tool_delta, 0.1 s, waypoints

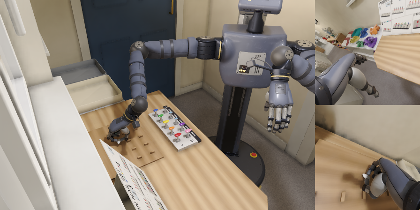R -197 846 866, -3 100 -1, -100 -3 -9, 3, tips 18 33 106, 19 59 108, 7 44 70, -10 41 62, -21 39 56. L 390 597 719, 0 100 0, 18 0 98, 96, tips 15 12 123, 21 -106 124, 4 -106 125, -13 -107 122, -28 -104 102. Base. Camera 873, -1 59 81, 100 2 0

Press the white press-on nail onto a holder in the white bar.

R496495485500500502497t501503498i501496498m500500498r500500499l500500499 L501500500500500500500
